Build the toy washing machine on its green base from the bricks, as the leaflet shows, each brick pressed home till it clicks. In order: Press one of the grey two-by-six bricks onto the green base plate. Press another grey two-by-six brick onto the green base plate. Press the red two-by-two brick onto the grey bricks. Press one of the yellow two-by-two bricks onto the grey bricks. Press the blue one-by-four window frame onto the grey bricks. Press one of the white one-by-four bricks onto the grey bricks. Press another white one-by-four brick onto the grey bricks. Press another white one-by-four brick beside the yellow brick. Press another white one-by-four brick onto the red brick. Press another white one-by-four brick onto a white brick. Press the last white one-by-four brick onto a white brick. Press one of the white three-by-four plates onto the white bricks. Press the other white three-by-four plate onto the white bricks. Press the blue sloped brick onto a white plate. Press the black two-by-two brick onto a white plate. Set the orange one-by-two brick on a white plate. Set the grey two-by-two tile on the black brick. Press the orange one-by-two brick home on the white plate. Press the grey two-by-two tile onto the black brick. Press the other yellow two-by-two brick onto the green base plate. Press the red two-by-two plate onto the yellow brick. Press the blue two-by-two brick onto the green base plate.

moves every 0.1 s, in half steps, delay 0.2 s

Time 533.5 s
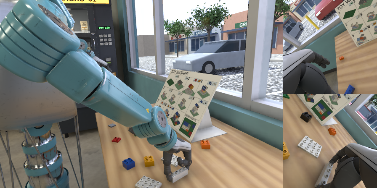C513 R522589366500600500584500554037t515511624i515583625m506544571e461493318 L442534506500600500426500433096t515512623i521394624m504394625e381542481

R493444527500504500500m500500497e473492489
R483448558500504500500m500500497e453534497
R477458583500506500500t503531494i503469494m500500497e459562511
R474468594500506500500t503529494i503470494m500500497
R475474597500506500500t503528495i503471495m500500497
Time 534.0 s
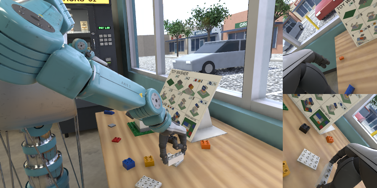C513 R519578374500600500586500551037t515511624i515583625m506544567e456493316 L442534506500600500426500433096t515512623i521394624m504394625e381542481

R473476598500506500500t502527495i503472495m500501498
R473478598502508500500i502473495m500501498
R473478596502508500500t501526495
R473478596500506502500
R475480597500506502500
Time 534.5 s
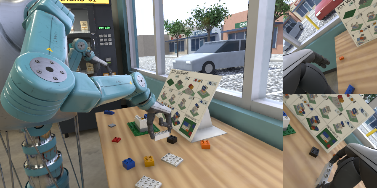C513 R512571400500600500589500545038t516511624i515583625m506545563e454511324 L442534506500600500426500433096t515512623i521394624m504394625e381542481

R475484597500506500500
R473488598500506500500t501526496i503474496
R473490598500506500500
R473494600502506500500i503475496
R471496600502506500500
